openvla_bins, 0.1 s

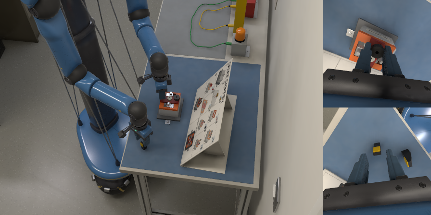R -82 140 1871, 5 57 82, -71 -55 43, 38. L 2 -62 1959, 6 57 82, -8 -81 58, 26. Base. Camera 1682, -6 -57 -82

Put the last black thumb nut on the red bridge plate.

128 128 128 128 128 128 104 128 129 129 128 128 128 0 128 128 128
